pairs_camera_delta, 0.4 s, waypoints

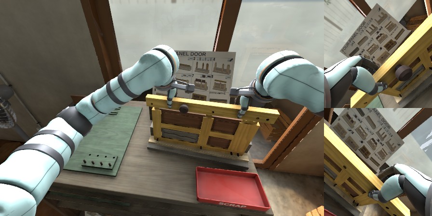R 251 12 463, 1 78 63, 24 -61 75, 16, tips 13 23 104, 19 51 105, 5 52 105. L 32 -19 508, 2 77 63, -24 62 -75, 16, tips 13 -23 104, 21 -52 105, 5 -53 105. Base. Head 14 36. Camera 1460, -1 -78 -63

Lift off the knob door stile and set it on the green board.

R: position x=-2 y=+6 z=-11 rotation rx=-0.3 ry=+0.1 rz=-0.1 grip=-14 thumb thumb_x=+3 thumb_y=+25 thumb_z=-9 index index_x=-2 index_y=-13 index_z=-4 middle middle_x=+0 middle_y=-11 middle_z=-5 | L: position x=-4 y=+4 z=-12 rotation rx=-0.5 ry=-0.1 rz=+0.2 grip=-15 thumb thumb_x=+2 thumb_y=-23 thumb_z=-9 index index_x=-2 index_y=+11 index_z=-4 middle middle_x=+0 middle_y=+11 middle_z=-5 | base forward=+0 left=-1 turn_left=+0.0
